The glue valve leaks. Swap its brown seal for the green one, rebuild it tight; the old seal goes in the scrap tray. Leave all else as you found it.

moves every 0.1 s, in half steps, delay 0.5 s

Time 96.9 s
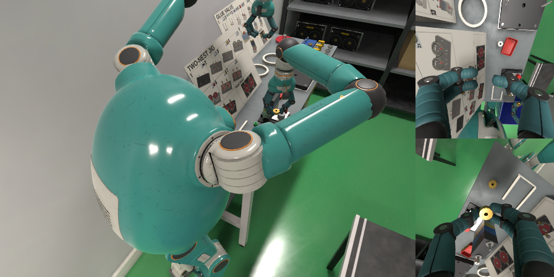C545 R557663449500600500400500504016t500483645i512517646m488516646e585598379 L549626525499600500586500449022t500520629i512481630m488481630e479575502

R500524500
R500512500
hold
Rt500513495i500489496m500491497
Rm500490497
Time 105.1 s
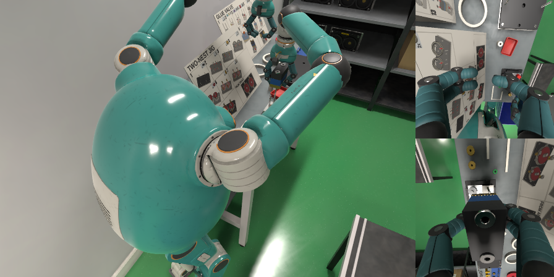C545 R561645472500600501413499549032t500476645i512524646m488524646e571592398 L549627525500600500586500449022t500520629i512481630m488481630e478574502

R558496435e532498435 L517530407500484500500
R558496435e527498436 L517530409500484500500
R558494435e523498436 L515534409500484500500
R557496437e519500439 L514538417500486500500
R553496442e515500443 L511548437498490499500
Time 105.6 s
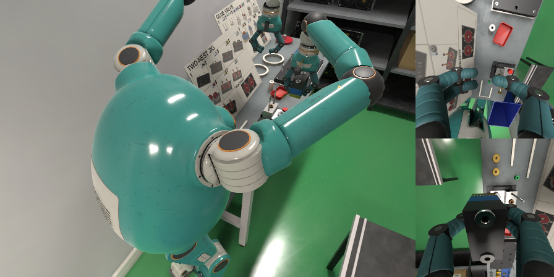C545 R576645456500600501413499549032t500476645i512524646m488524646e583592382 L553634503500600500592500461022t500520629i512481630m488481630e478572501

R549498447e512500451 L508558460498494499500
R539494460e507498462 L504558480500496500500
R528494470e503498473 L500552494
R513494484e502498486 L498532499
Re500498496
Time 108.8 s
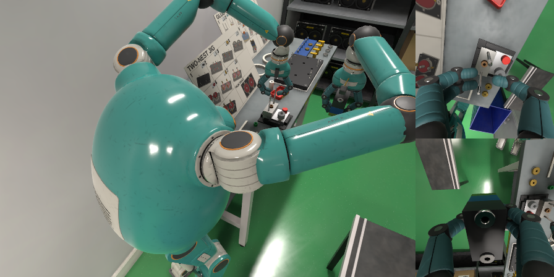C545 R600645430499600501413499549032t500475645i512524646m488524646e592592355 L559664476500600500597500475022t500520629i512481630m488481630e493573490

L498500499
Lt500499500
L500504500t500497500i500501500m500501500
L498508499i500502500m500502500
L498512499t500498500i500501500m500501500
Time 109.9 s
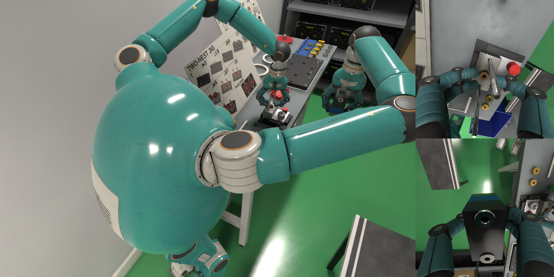C545 R600645430499600501413499549032t500475645i512524646m488524646e592592355 L558676476500600499597500475018t500518629i512482630m488482630e496579491

Lt500500501
Lt500497501i500504501m500504501
Lt500496500
Lt500496500i500505500m500505500
Lt500496500i500505500m500505500
Lt500497500i500505499m500505499
Lt500499500i500505500m500505500
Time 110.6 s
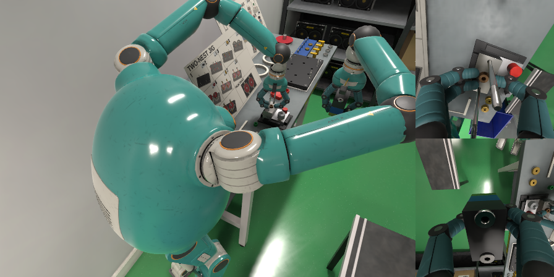C545 R600645430499600501413499549032t500475645i512524646m488524646e592592355 L559678476500600500597500475017t500517629i512483630m488483630e497580491

Lt500501499i500501499m500501499
Lt500500499
L500502500
Lt500498499i500501499
Lm500501500
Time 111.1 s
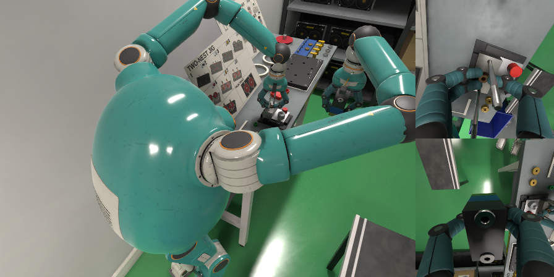C545 R600645430499600501413499549032t500475645i512524646m488524646e592592355 L559678476500600500597500475006t500513630i512489631m488489631e497580491

hold
hold
hold
L498492499e500490494
L498482499
L500472500
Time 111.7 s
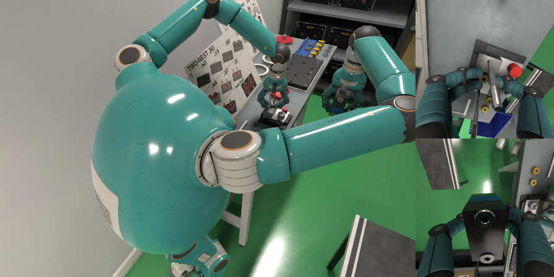C545 R600645430499600501413499549032t500475645i512524646m488524646e592592355 L559678476500600500597500475007t500513629i512489630m488490631e497580491

Rt500525490m500477491 L500464500
L500438500
L501412503500498500500
L505408515501484498500
L512422533503468499500
L529454569501456498500
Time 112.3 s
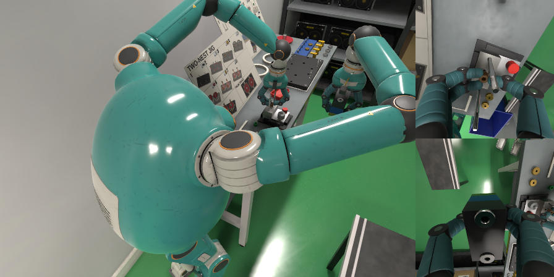C545 R600645430499600501413499549032t500475645i512524646m488524646e592592355 L559672476500600500597500475006t500513629i512489630m488490631e496577490

L545486604502448496500
L550504619502446494500
L550506617500444494500
L544518601500444494500
L536540580500444494500
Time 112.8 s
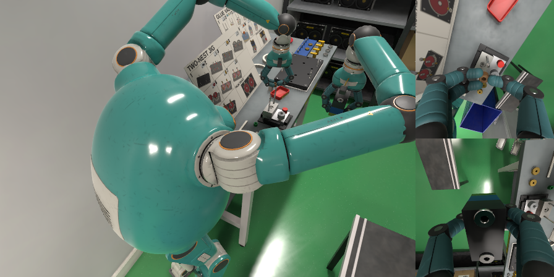C545 R600645430499600501413499549032t500475645i512524646m488524646e592592355 L562652484502600501600498496006t500513629i512489630m488490631e491569490

L521574552501446492500
L511600526501448492500e515552500
L505594509502462494500e512542498
L501572503502480496500e509536499
L500540500501492498500e504520502
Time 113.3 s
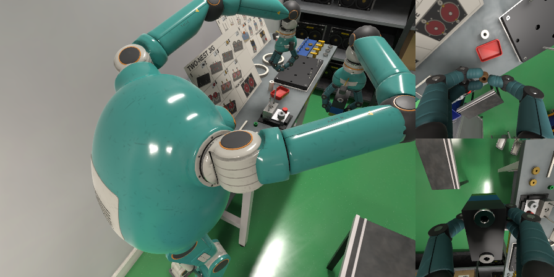C545 R600645430499600501413499549032t500475645i512524646m488524646e592592355 L574655511505600502590494542006t500513629i512489630m488490631e499582490

hold
hold
hold
hold
hold
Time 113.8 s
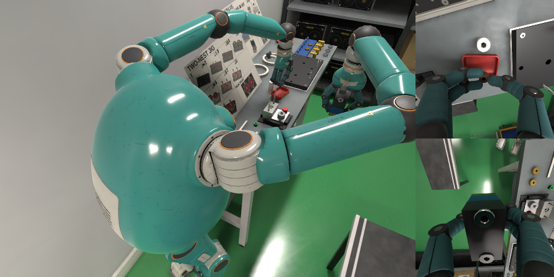C545 R600645430499600501413499549032t500475645i512524646m488524646e592592355 L576677517509599505570490571006t500513629i512489630m488490631e504598489

L500520496
L499538491
L499548493
L501542498
L501526498
hold
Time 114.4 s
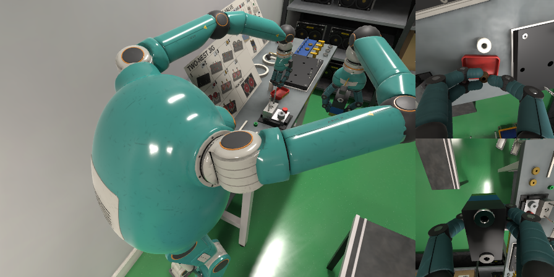C545 R600645430499600501413499549032t500475645i512524646m488524646e592592354 L576677517509599505570490571006t500513629i512489630m488490631e504597489

hold
hold
hold
L500500500500498500500t500499500i500501500m500501499
Lt500499500
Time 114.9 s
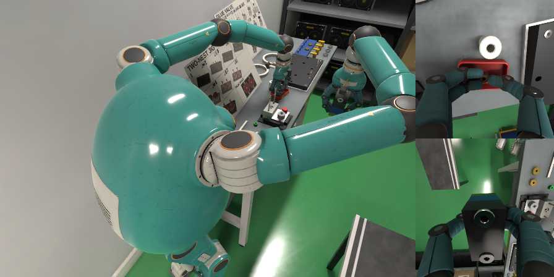C545 R600645430499600501413499549032t500475645i512524646m488524646e592592355 L576687515509599505570490571006t500513629i512489630m488490631e505604488

Lt500501500i500499500m500499500
L498498499500502500500t500502500i500498500m500497500
L500498500500500500500t500504500i500496500m500496500
L500494500t500505500i500495500m500495500
L500472500t500505500i500493500m500493500
L499438502
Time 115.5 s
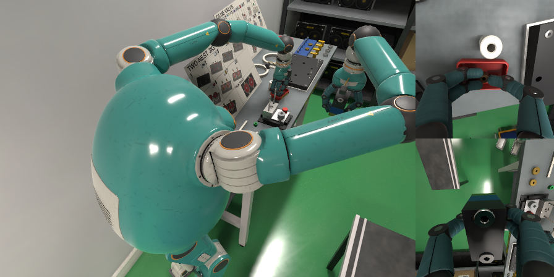C545 R600645430499600501413499549032t500475645i512524646m488524646e592592355 L576687515509599505570490571007t500513629i512489631m488490631e505604488

L500402500497488501500
L497384497496472500500
L492386488496462500500
L481402473495458502500
L465434450496456505500
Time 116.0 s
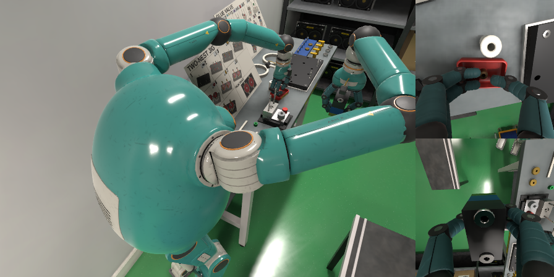C545 R600645430499600501413499549032t500475645i512524646m488524646e592592355 L576685515509599505570490571016t500518629i512484631m488484631e505602488

L450464429497456503500
L439486409497454503500
L431494397495454502500e452432499
L428498393495454502500e455444498
L428500393497454503500e462444486
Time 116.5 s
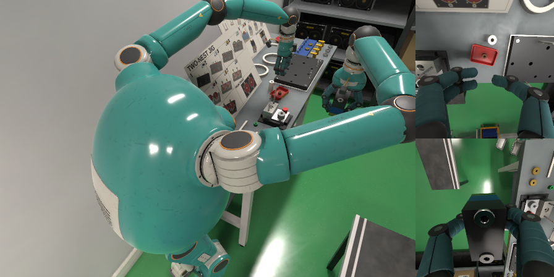C545 R600645430499600501413499549032t500475645i512524646m488524646e592592355 L573655511507600504545493589022t500520629i512481631m488481631e498578489

L431504397496454505500e475454481
L435514403496454505500e487466479
L451540427497454503500e508484477
L466570451497454503500
L482600475496454505500
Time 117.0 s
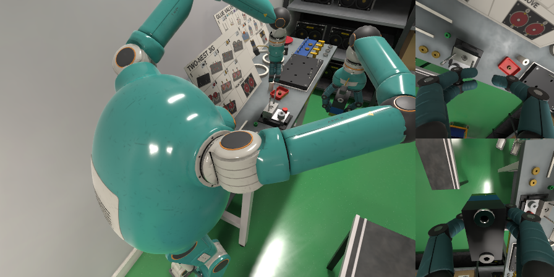C545 R600645430499600501413499549032t500475645i512524646m488524646e592592355 L556652485505600503504497600022t500520629i512481631m488481631e486559487

L495614491497458503500
L501602498497472501500
L500576500500486500500
L498540499
L498512499
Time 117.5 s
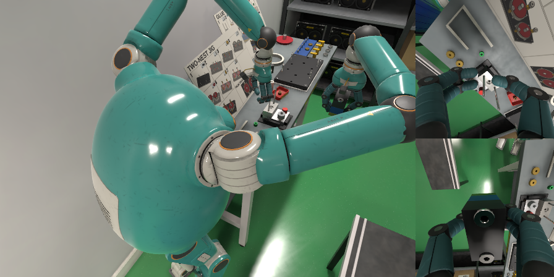C545 R600645430499600501413499549032t500475645i512524646m488524646e592592355 L542664464501600501461500592022t500520629i512481631m488481631e491557480

hold
hold
L496512498t500498500i500503500m500503500
L495522496t500497500i500501500m500501500
L497526497t500498500i500502500m500502500
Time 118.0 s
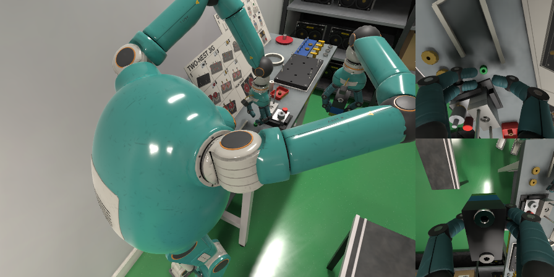C545 R600645430499600501413499549032t500475645i512524646m488524646e592592354 L542684464500600500445500583022t500520629i512481631m488481631e500566478

L500524500t500498500
L500522500
L498520499t500500499
L498512499t500501500m500501500
hold
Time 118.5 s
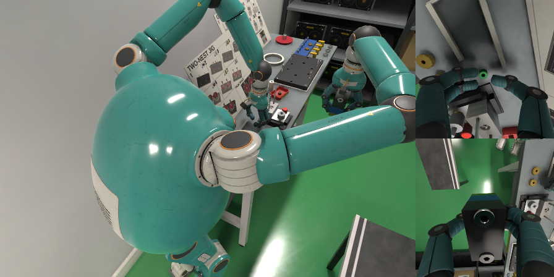C545 R600645430499600501413499549032t500475645i512524646m488524646e592592355 L541687463500600500445500583019t500518629i512482631m488482631e501567477

hold
L499500502t500496501i500504501m500504501
L499496502
L499496502t500496500i500505500m500505500
Lt500496500i500505500m500505500
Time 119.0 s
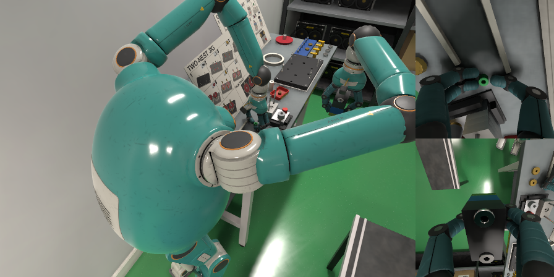C545 R600645430499600501413499549032t500475645i512524646m488524646e592592355 L541692463500600500445500584017t500518629i512484630m488484630e504570477

Lt500496500i500505500m500505500
Lt500501500i500505500m500505500
Lt500500499i500501499m500501499
hold
hold
L498488499
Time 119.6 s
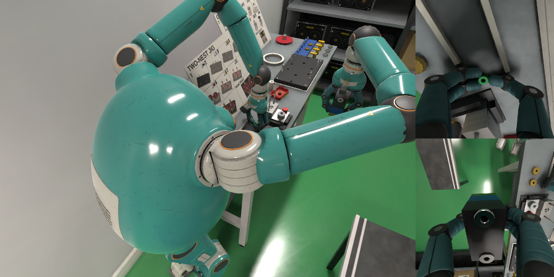C545 R600645430499600501413499549032t500475645i512524646m488524646e592592355 L541691464500600500445500584008t500514630i512488631m488488631e503570477

L498472499
L500444500500504500500
L500424500500514500500
L500412500500550500500
L497412501499586502500
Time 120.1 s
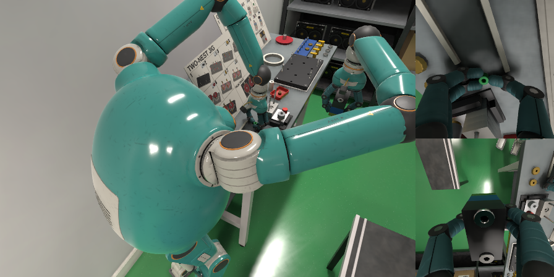C545 R600645430499600501413499549032t500475645i512524646m488524646e592592355 L541690464500600500445500583007t500514629i512490631m488489631e503569477

L499414502497604501500
L501416503498608499500
L506424507500610500500
L517436511500612500500
L539460525499612502500
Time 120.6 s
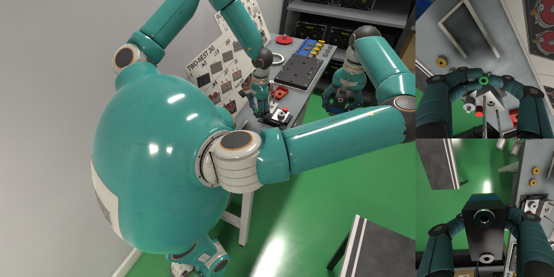C545 R600645430499600501413499549032t500475645i512524646m488524646e592592354 L541673463500600500469500595007t500514629i512490631m488489631e495561480

L555484539499610502500
L562502544498610499500
L559514540499608497500e531552509
L538536527499598497500e528546505
L519556512501582498500
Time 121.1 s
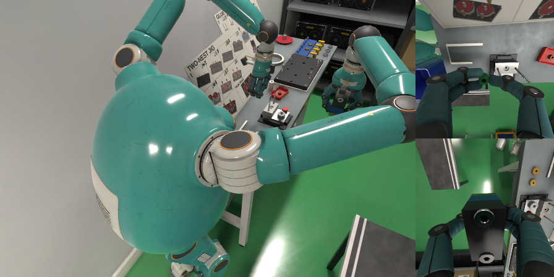C545 R600645430499600501413499549032t500475645i512524646m488524646e592592354 L546652467500600500573500568007t500514629i512490631m488489631e483562491

L507572505500548500500
L502574501501516498500
L500572500
L498560499
L498536499
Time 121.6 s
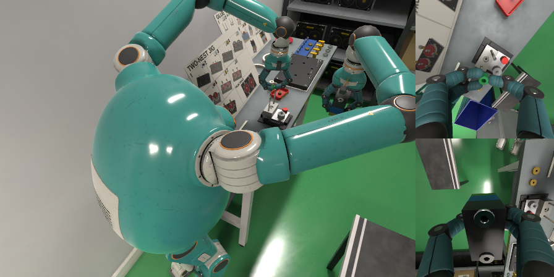C545 R600645430499600501413499549032t500475645i512524646m488524646e592592355 L558659476500600500598500481007t500514629i512490631m488489631e491576495

hold
hold
hold
hold
hold
